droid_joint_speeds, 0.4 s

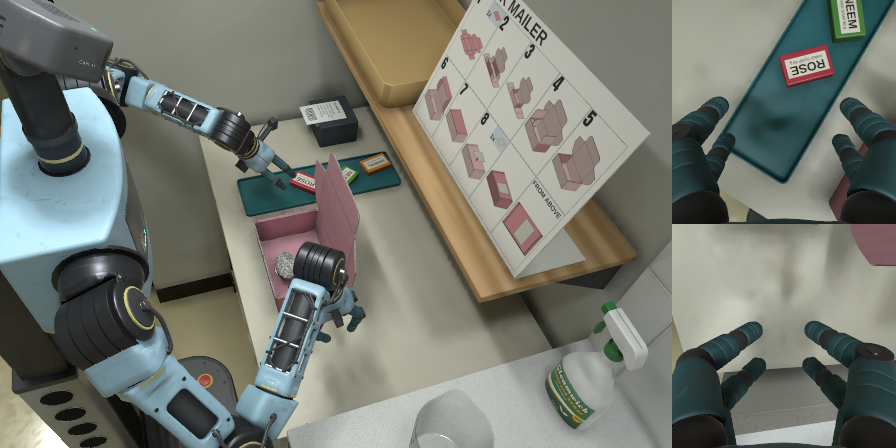R joints 24 33 -36 122 38 -108 45, 420 -157 937, 18 2 -98, 98 7 18, 34, tips 18 -25 131, 19 25 131, -19 25 131, -19 -25 131. L joints 3 60 -30 132 21 -87 170, 412 306 907, 43 26 -86, 51 -86 0, 93, tips 19 55 131, 19 -54 131, -19 -54 131, -19 54 131. Torso joints 763. Base. Camera 201 -649 1906, 24 58 -78, 95 -32 6

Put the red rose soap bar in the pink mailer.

[0.00, 0.00, 0.00, 0.01, 0.00, 0.00, 0.00, 0.69, 0.000, 0.000, 0.000, 0.000, 0.000, 0.000, 0.000, 0.000, 0.000, 0.000, 0.000, 0.000, 0.27, -0.99, 0.11, -0.80, -1.00, -0.06, -0.27, 0.17, 0.000, 0.000, 0.000, 0.000, 0.000, 0.000, 0.000, 0.000, 0.000, 0.000, 0.000, 0.000, 0.000, 0.000, 0.000, 0.000]
